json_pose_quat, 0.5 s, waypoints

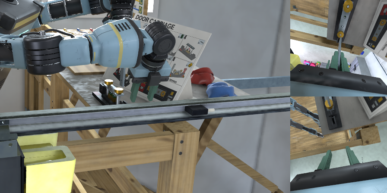R 594 -198 108, -18 33 -93, 88 48 0, 45. L 518 -51 181, 16 -30 -94, 87 49 -1, 6. Base. Camera 674 -1553 555, -5 95 -31, 99 8 8
{"right": {"position": [0.594, -0.198, 0.108], "rotation": [0.165, -0.500, -0.845, -0.098], "gripper": 0.045}, "left": {"position": [0.518, -0.051, 0.181], "rotation": [0.146, 0.499, 0.849, -0.091], "gripper": 0.006}, "base": [0.000, 0.000, 0.000]}

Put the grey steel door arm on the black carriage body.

{"right": {"rotation": [0.164, -0.500, -0.845, -0.098]}, "left": {"position": [0.537, -0.086, 0.148], "rotation": [0.149, 0.499, 0.849, -0.092], "gripper": 0.000}, "base": [0.000, 0.000, 0.001]}
